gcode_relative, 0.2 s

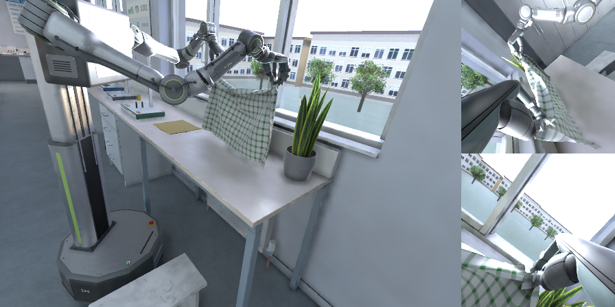R 864 58 1286, 35 30 -89, 61 64 46, 0, tips 18 48 149, 26 61 150, 2 57 149, -15 57 144, -33 60 129. L 542 408 1286, 5 8 -100, -69 73 3, 0, tips 18 -46 148, 26 -62 150, 2 -59 149, -15 -57 145, -33 -60 130. Camera 738 -1000 1380, -4 91 -41, 99 8 9

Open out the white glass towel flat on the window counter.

T1 G91 G1 X24.6 Y22.8 Z14.8 A0.3 B-2.9 C-0.3 S0.0
T2 G91 G1 X15.2 Y24.1 Z15.3 A3.1 B-1.8 C0.3 S0.0
